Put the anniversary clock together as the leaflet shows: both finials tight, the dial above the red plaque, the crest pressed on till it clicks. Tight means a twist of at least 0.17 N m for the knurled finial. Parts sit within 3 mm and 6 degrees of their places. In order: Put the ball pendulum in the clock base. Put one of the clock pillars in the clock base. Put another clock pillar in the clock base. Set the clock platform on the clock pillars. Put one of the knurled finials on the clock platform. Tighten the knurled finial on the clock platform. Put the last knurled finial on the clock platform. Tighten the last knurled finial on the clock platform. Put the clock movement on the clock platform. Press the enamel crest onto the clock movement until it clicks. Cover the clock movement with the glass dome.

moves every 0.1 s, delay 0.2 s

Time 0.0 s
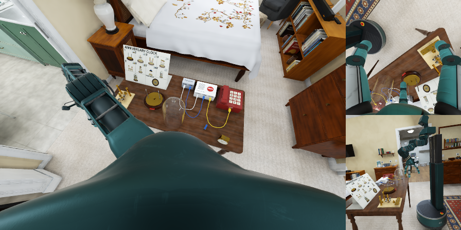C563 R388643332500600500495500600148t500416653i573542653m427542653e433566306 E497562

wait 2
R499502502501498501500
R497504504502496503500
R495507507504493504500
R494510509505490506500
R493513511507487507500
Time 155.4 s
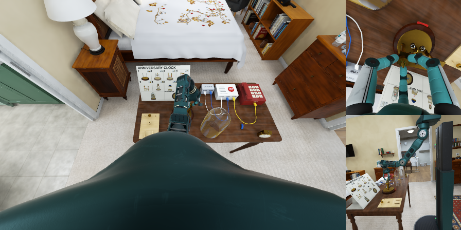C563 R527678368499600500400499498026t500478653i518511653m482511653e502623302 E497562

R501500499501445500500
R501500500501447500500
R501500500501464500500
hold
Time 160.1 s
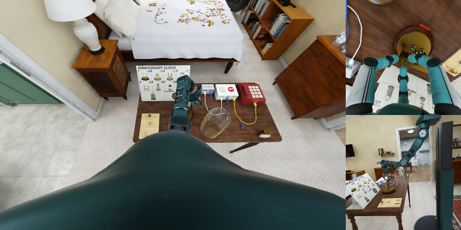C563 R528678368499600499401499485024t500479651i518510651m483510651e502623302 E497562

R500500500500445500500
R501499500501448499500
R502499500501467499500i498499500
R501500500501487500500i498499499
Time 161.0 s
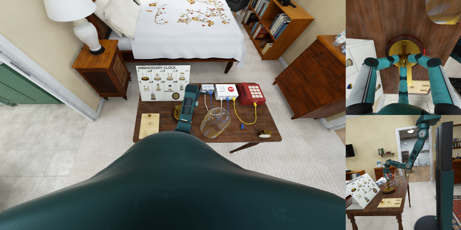C563 R528677368500600501457500410024t500480651i518510651m482510652e504632289 E497562

R500501500499504500500t500507497i489494496m512493495
R500501500499507500500t500514492i479488488m522488488
R500500500500520500500
R500500500500535500500t500512494i482490490m518489490
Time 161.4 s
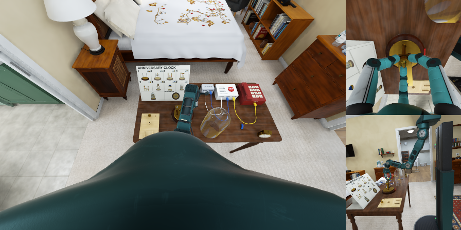C563 R528678368500600500454500411022t500482652i518510652m483510652e504632289 E497562

R500499500500544500500
R500499500500546500500t500513493i482489490m519489489
R499499501500546500500t500515492i480488488m521487487
R499499501499545500500t500517491i477487486m524486485
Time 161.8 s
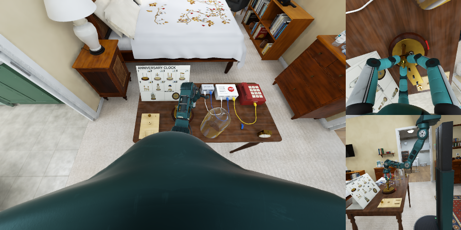C563 R528678368499600500422500438019t500483651i516509651m485509652e502630293 E497562

R499499501499545500500t500518490i476486484m524486483
R499499500500546500500m524486484
R499499500500546499500
R499499501499545500500
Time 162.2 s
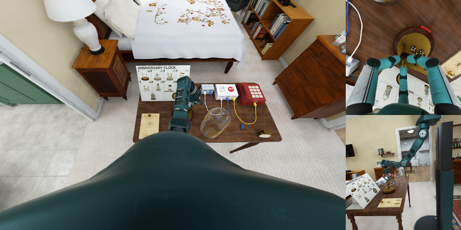C563 R528678368499600500400499497018t500483651i516509651m485509651e501623302 E497562

R500499501499545501500
R500499501500543501500
R500499501500528500500
R500499501500512500500
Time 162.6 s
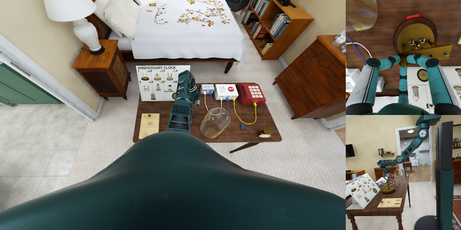C563 R528678368500600500418500558018t500483651i516509651m485508651e504611313 E497562

hold
Ri477485484m523486484
Rt500514493i482488489m518489489
R500499500500496501500t500505498i494496497m506496497
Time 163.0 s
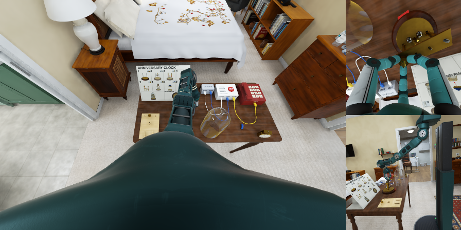C563 R528678368501600500435500576018t500483651i516509651m486508651e506604318 E497562

R499499500500492500500t500499500i501500500m499500500
R499499500500491500500t500499500
R499500500500487500500t500499500i501501500m499501500
R500500500500471500500t500499499m499501499
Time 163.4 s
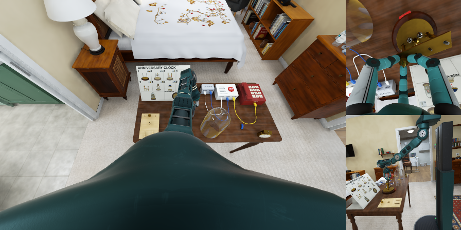C563 R528678368500600500430500571021t500481652i517510652m484509652e505606317 E497562

R499501499500453500500i501501499
R499501499500443500500m499501500
R499500499500441500500
R500500499501441500500
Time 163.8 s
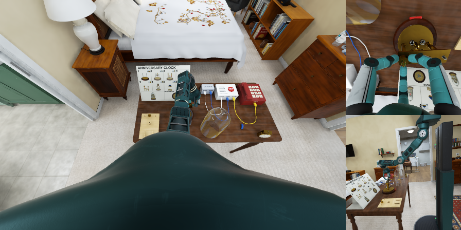C563 R528678368500600500405500531024t500479651i519511651m483510651e503615310 E497562

R501500499501445500500i499500500
R501500499501464499500
hold
R500500500500498500500m499501500
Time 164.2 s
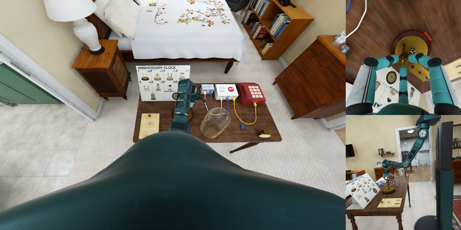C563 R528678368500600500411500454025t500479651i519511651m483510652e502628296 E497562

R500500500
Rt500499502i501500502m501500501
R500500500500502500500t500505502i496497502m506496501
R500500500500504500500t500505501i496498501m503498501
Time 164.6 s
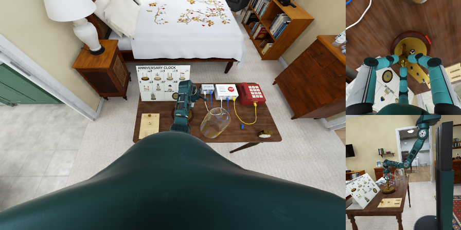C563 R528678368500600500414500449025t500479651i518511651m482511652e502629294 E497562

R500500500500505500500t500505498i493496497m507496497
R500501500500508500500t500510494i486492491m515492491
R500501500500521500500t500513492i482490488m519489488
R500500500500537500500m517490489
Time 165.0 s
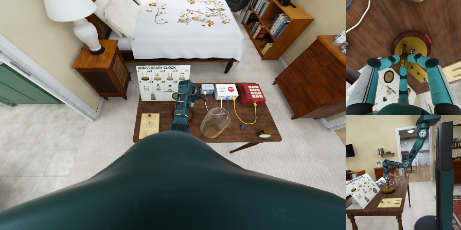C563 R528678368500600500411500454021t500481653i517510653m484509653e502629295 E497562

R500499500499545500500i483491491
R499499500499547500500t500513493i483490490m518490489
R500499500500547500500t500515492i481489488m520489487
R500499500500546500500t500518491i479488487m522487486
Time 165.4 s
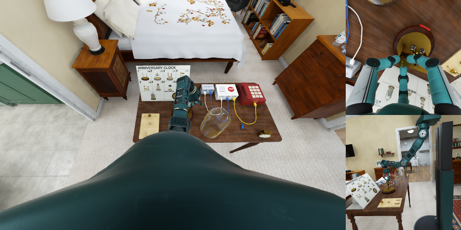C563 R528678368500600500400500503019t500482651i515509651m485508651e501624301 E497562

R500499499500535500500t500519490i478487486m523487485
R500500499500489500500
hold
R500499499
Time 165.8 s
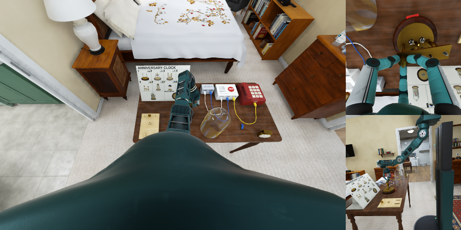C563 R527678368500600500415500552019t500482651i516509651m486508651e503614311 E497562

hold
hold
R499499500500504500500
R499499500500508500500t500513494i485490491m516490490
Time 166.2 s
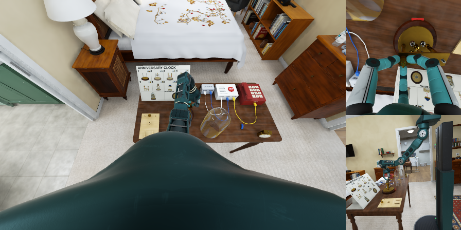C563 R528678368500600500406500533018t500482651i515509651m486508651e502617308 E497562

R499499500500509500500t500512494i486491492m515490491
R500499500500507500500t500513494i484490491m516489490
R500499500500504500500t500516492i482489489m519488488
Rt500518491i479487487m521486486
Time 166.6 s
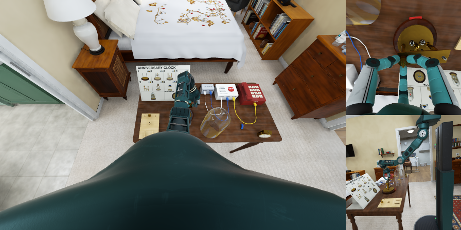C563 R527678368500600500409500542019t500482651i515509651m485508651e502616309 E497562

R500499500500501500500t500519490i478486485m522486484
Rm522486484
Rm522486484
Ri478486486m522486485
Rt500514493i483489490m517489489
Rt500505498i494496497m506496497
R499498500t500499500i501500500m499500500
Rt500499500
R500498500500500500500t500498500i501501500m499501500
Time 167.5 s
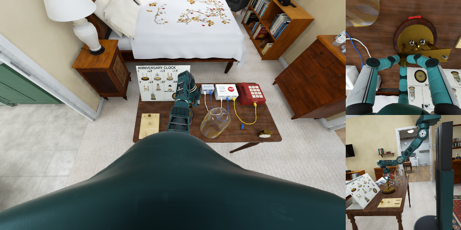C563 R528678368500600500410500544019t500482651i516509651m485509651e503615310 E497562

R500493499500496500500i502501500m498501500
R500486499500491500500t500495500i505503500m494504500
R499478500500485500500t500494500i506504500m493504500
R500474500500482500500t500494500
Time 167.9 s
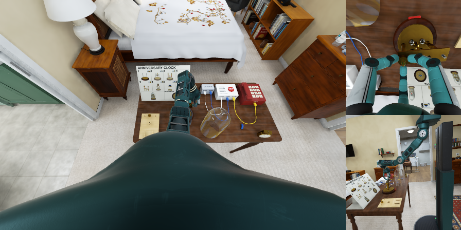C563 R528676368500600500409500542024t500479652i518510652m483510652e503616310 E497562

R501472500500480500500i503502501m496502501
R499475499499480500500
R493484499500480500500
R485495499500480500500
